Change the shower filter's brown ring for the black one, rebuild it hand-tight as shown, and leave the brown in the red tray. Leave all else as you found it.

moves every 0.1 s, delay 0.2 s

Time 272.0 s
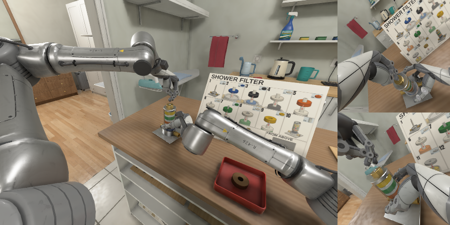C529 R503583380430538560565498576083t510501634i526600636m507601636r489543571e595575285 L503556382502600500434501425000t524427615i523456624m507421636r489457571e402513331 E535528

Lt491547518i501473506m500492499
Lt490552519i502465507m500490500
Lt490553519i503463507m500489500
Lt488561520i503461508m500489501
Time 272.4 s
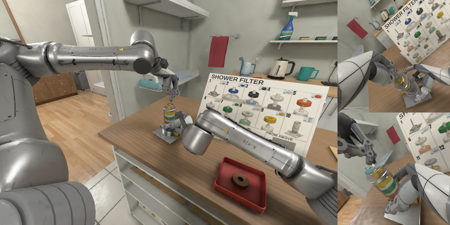C529 R503583380430537560565498576083t510501634i526600636m507601636r489543571e595575285 L503555382502600500434501425000t524426615i525452628m507423635r489457571e402513331 E535528

Lt488560520i502455507m500489500
Lt488562520i503453508m500489500
Lt487570520i501449508m500489500
Lt486574520i502445507m500489500
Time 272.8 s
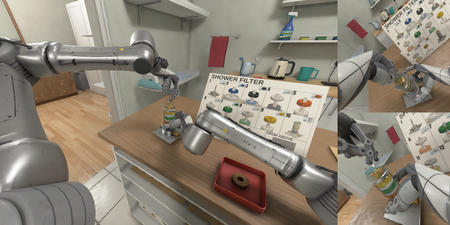C529 R503583380430538560565498576083t510501634i526600636m507601636r489543571e595575285 L503555382502600500434501425000t524426614i525451628m507409636r489457571e402513331 E535528

Li501443507m500489500
Lt485580519i502443506m500489500
Lt486576520i500443504
Lt486578518i500447502
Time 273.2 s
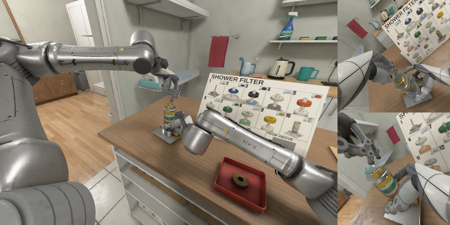C529 R503583380430538560565498576083t510501634i526600636m507601636r489543571e595575285 L503555382502600500434501425000t524425616i527448632m507395636r489457571e402513331 E535528

Lt485583516i500448500
Lt486579517
Lt486578516i499449499
Lt486578517
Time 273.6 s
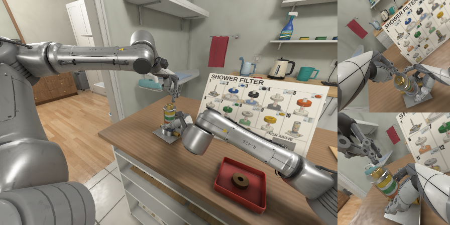C529 R503583380430538560565498576083t510501634i526600636m507601636r489543571e595575285 L503555382502600500434501425000t524424619i529441637m507388636r489457571e402513331 E535528

hold
hold
Lt486579517
hold
Lt486578517
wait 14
Li496493501
Li494503499
Li494504498
Li495501500
Lt486577516
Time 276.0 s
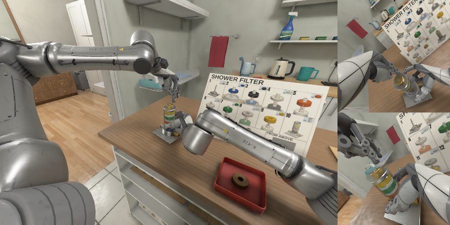C529 R503583380430538560565498576083t510501634i526600636m507601636r489543571e595575285 L503555382502600500434501425000t524424619i530439637m507388636r489457571e402513331 E535528

hold
Li495501500
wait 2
Lt487569517i496501499
Lt488561518i499488502m500496499r500500501
Lt494526515i502457501m499482497r500501517
Lt500500504i503425489m499466490r496473551
Lt505476485i505407472m498457480r493418551
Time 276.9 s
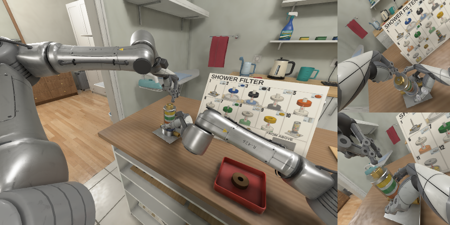C529 R503583380430538560565498576083t510501634i526600636m507601636r489543571e595575285 L503555382502600500434501425000t524424620i529443636m507387635r489457571e402513331 E535528

Lt506476482i503410472m498470483r492394520
Li503414475m499485488r496417487
Lt503488489i503425475m500492492r499463480
Lt500499498i490491495m500504503r500489491
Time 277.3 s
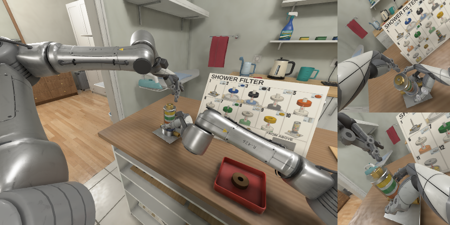C529 R503583380430538560565498576083t510501634i526600636m507601636r489543571e595575285 L503555382502600500434501425012t528404609i541411638m505341617r482368624e402513331 E535528

Lt498508504i490564511m500554523r501523515
Lt496521509i487596479m500608503r505583514
Lt495526507i490580448m501606457r508610473
Lt497520502i495549446m502564438r506581436
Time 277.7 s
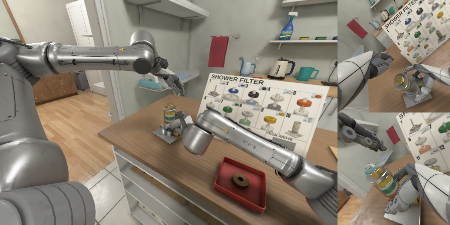C529 R503583380430538560565498576083t510501634i526600636m507601636r489543571e595575285 L503555382502600500434501425003t529402605i529395629m505369632r482361620e402513331 E535528

Lt498513504
Lt499504504m500502485
Lt499503507i497524459r500499493
Lt499503509m500500495r500499498
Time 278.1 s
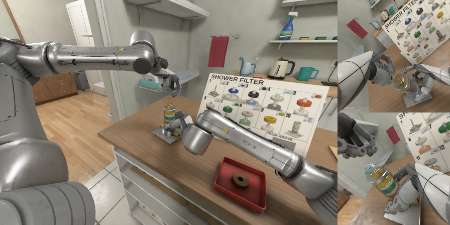C529 R503583380430538560565498576083t510501634i526600636m507601636r489543571e595575285 L503555382502600500434501425000t526425601i525432613m506457576r489460567e402513331 E535528

Lt498506512i497525474m500501500
Lt493524528i498517499m500500520r500499501
Lt487557535i499493520m500472553r500499504
Lt485572532i501456520m500446558r500499505
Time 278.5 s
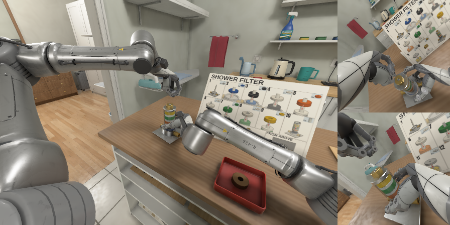C529 R503583380430538560565498576083t510501634i526600636m507601636r489543571e595575285 L503555382502600500434501425000t525427601i525434614m506457573r489459563e402513331 E535528

Lt486575524i501458511m501438539r500499505
Lt493543500i500467500m501453512r500498505
Lt497518496i499489497m501476501
hold
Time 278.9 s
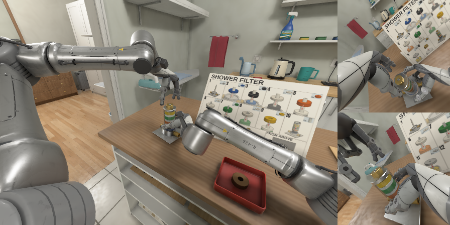C529 R503583380430538560565498576083t510501634i526600636m507601636r489543571e595575285 L503555382502600500434501425070t511492637i526399638m506411635r489458568e402513331 E535528

Rt500501500m500499500 Lt500500499i500501500m500502500
R501498499t501505500i500497500m500495500 L501500498t501494501i500502500m500508500
R501498500t501508500i500493500m500492500 L501501498t501491501i501505499m500511500
R502498500t502510500i500490500m500489500 L500503498t502490501i500505499m500511500
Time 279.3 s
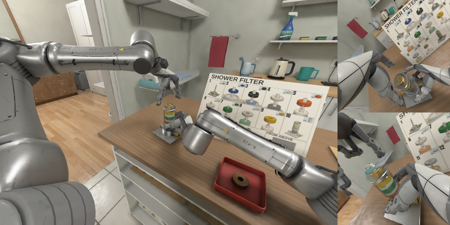C529 R503583380430538560565498576083t510501634i526600636m507601636r489543571e595575285 L503555382502600500434501425102t509509633i525392636m507389636r489457571e402513331 E535528

R501498500t502511500i500490500m500489500 L499503499t502489500m500511500
Rt502511500i500490500m500489500 L499504499t502490500i500505499m500511500
Rt502510500i500490499m500489499 L500505499t502490500i500507500m500511500
Rt500497500i500495500m500494500 L501505498t502490500i500510500m500511500
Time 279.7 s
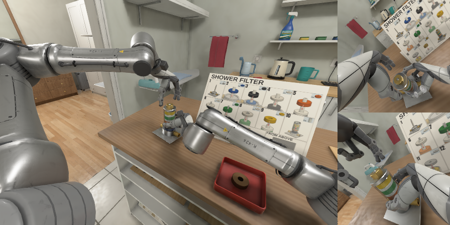C529 R504583380430537560565498576059t512513634i526589636m507588636r489543571e595574285 L503557382502600500434501425077t511495634i525399636m507404636r489457571e401513331 E535528

Rt500499500i500499500m500499500 L501505499t502490500i500510500m500511500
Rt501511499i499495500m499495499r500500499 L500504499t502490500i500510500m500505500
R500499498t502524496i499490498m499490497r500500497 L499503498t500498500i500510500m500504500
Rt503531494i499486498m499486496 L500502498t500498500i500505500
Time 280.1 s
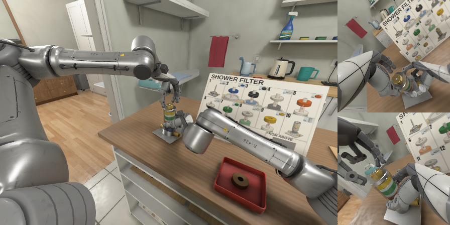C529 R504583381430538560565498576055t512512634i526584636m507584636r489543571e595574285 L503559382502600500434501425055t513485634i525410636m507417636r489457571e401514331 E535528

Rt502529494i499486497r500500497 L500501498t500498500i500505500
Rt502530493i499484497m500484495r500500497 L501501498t500493499i500503499m500504499r500500499
Rt502530493r500500497 Lt500499500i500502500m500500499r501500500
Rt502530493r500500497 Lt500500501m500499500
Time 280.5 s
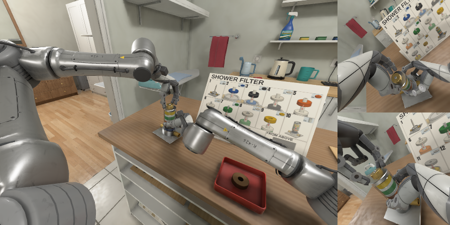C529 R504583380430537560565498576051t513516634i526583635m507584636r489543568e595574285 L503560382502600500434501425043t514479634i525419636m507420636r489457571e401514331 E535528

Rt502530494i498485497r500501497 L500499498t500502500
Rt502530494m499484496r500501497
Rt502530494r500501497 Lr499500500
Rt502530494
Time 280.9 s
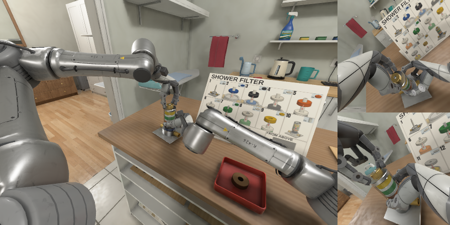C529 R504583380430538560565499576051t513516634i526583635m508583635r489544564e595574285 L503561382502600500434501425042t514478634i525420636m507420635r490457571e401514331 E535528

Rt502530493r500501498
Rt502531493 Lt500499501i500503500m500502500
Rt502531493r500502499 Lt501496501i500506500m500506500
Rt502530494 L501500498t501492501i500509500m500509500
Rt502530494 Lt502490500i500511500m500511500
Rt502530493 Lt502489500i500507500m500506500
